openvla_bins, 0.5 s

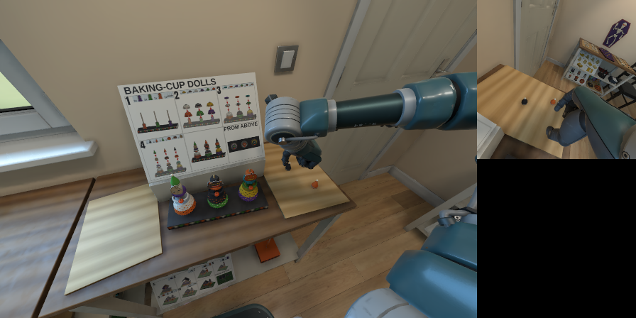R 173 8 499, -6 55 83, 97 -14 17, 20, tips 15 22 124, 15 72 125, 6 43 74, -10 41 66, -22 39 59. Base. Head -14 43. Camera 1282, 0 -73 -69

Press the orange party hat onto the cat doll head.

206 149 169 128 128 128 55 128 128 128 128 128 128 128 128 128 128 128 128 128 128 128 128 128 128 128 128
